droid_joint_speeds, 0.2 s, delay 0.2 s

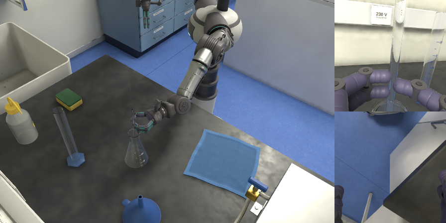R joints 148 -6 45 71 -19 -82 -45, 325 10 198, 0 0 -100, 0 100 0, 83, tips 0 -50 96, 8 49 97, -8 49 97. L joints 142 51 -33 65 133 -40 -62, 395 618 182, 87 49 1, 49 -87 0, 1, tips 0 8 84, 8 -5 84, -8 -4 85. Torso joints 256. Camera 365 1175 826, -9 -69 -72, -99 10 3

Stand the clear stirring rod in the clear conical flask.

[0.00, 0.01, 0.00, 0.01, 0.00, 0.00, 0.00, 0.00, 0.000, 0.000, 0.000, 0.000, 0.000, 0.000, 0.000, 0.000, 0.000, 0.01, 0.00, -0.01, 0.01, 0.01, 0.00, -0.01, 0.19, 0.000, 0.158, 0.025, 0.000, -0.172, 0.023, 0.000, -0.157, 0.032, 0.000]
